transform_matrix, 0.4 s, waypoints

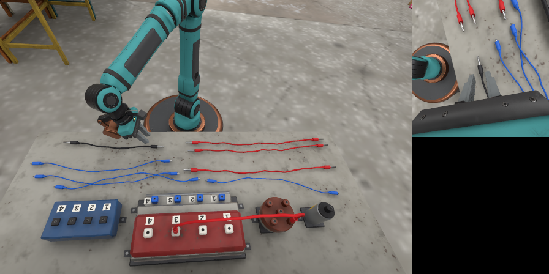R 400 -324 76, 19 38 -90, 90 -45 -1, 24. Base. Camera 892 -355 720, -50 32 -81, 44 89 8
matrix: 0.405 0.895 0.186 0.400 0.808 -0.446 0.385 -0.324 0.427 -0.006 -0.904 0.076; gripper: 0.024
base: 0.000 0.000 0.000

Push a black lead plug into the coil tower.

matrix: 0.410 0.892 0.191 0.405 0.810 -0.453 0.372 -0.308 0.418 0.002 -0.908 0.017
